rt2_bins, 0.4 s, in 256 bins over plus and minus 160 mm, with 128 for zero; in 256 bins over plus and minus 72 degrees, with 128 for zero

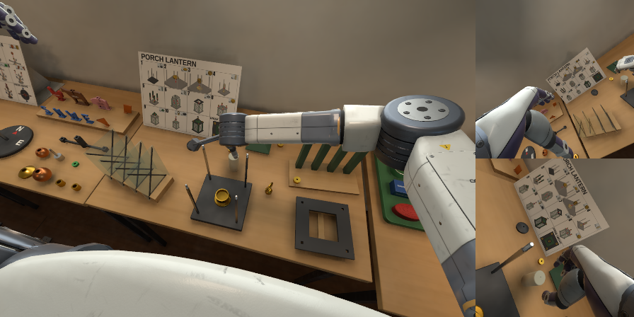R 530 135 909, 8 -15 -99, 87 49 0, 35, tips 15 12 124, 15 81 125, 6 43 74, -10 40 66, -21 39 60. L 358 485 1269, 0 0 -100, -100 0 0, 96, tips 15 12 123, 21 -106 124, 4 -106 125, -13 -107 122, -28 -104 102. Base. Head 14 55. Camera 120 17 1452, 56 14 -82, 24 -97 0

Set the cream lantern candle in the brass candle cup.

0 135 129 102 128 128 113 161 128 128 128 128 128 128 128 128 128 128 128 128 128 128 128 128 128 128 128 128 128 0 128 128 128 128 128 128 128 128 128 128 128 128 128 128 128 128 128 128 128 128
